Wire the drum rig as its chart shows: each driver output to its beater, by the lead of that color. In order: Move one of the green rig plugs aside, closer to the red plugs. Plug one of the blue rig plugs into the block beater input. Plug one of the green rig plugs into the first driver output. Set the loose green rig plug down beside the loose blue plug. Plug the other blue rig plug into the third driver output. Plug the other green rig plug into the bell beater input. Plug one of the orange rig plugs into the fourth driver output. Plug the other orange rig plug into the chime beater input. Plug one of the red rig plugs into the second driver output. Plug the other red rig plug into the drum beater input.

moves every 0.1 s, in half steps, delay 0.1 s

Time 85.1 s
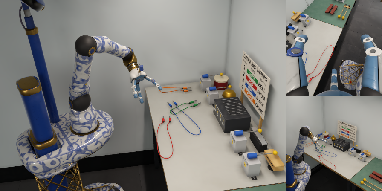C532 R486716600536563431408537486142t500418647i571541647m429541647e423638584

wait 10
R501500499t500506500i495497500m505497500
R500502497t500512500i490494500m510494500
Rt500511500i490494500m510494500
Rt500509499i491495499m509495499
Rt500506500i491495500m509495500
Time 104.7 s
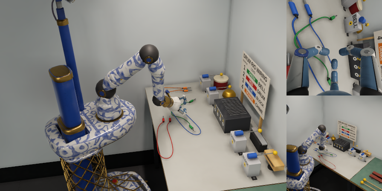C532 R543777658561558554579459455028t500478633i519511633m481511633e493663606

R500498521501460499500
R500498524500460500500
R500498524500460500500
R502500526499462501500e509516489
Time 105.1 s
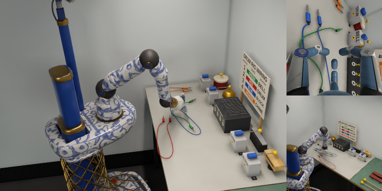C532 R542777664543557570588458479028t500478633i519511633m481511633e493666598

R500500527497462503500e512510508
R498500531496462501500e516508526
R497502532494462503500e518504541
R497504535490462504500e519502553
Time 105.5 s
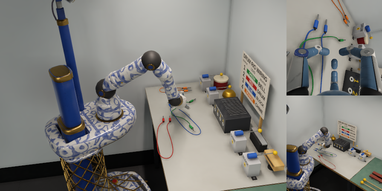C532 R542777669525559577591459501028t500478633i519511633m481511633e495668599

R497504538486462502500
R495504539484464501500
R497506541483466499500
R497510541482466500500
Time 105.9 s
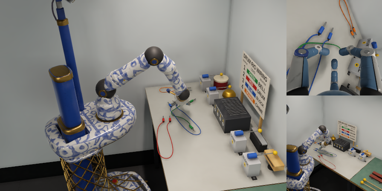C532 R540778678501567574587462533028t500478633i519511633m481511633e498668611

R495512537480466499500
R497514530483466496500
R500516521489470497500
R501516513493474498500
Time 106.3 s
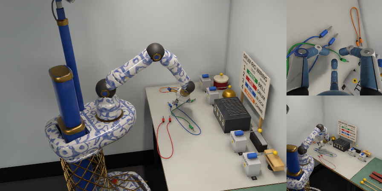C532 R539781685485576563575467557028t500478633i519511633m481511633e501670626

R500512506496480498500
R500506503497488500500
hold
R500500500500500500500
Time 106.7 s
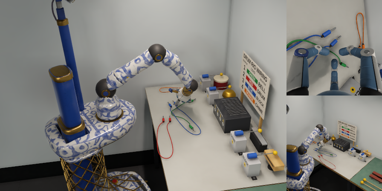C532 R539784686477578559567469567028t500478633i519511633m481511633e503673631

hold
hold
R491510514500498500500
R480520529e507512507
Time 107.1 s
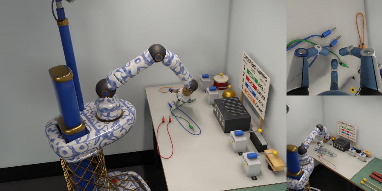C532 R538784686478578559567468567028t500478633i519511633m481511633e503673631

R476524536500496500500
R479524533
R483528526
R491530517
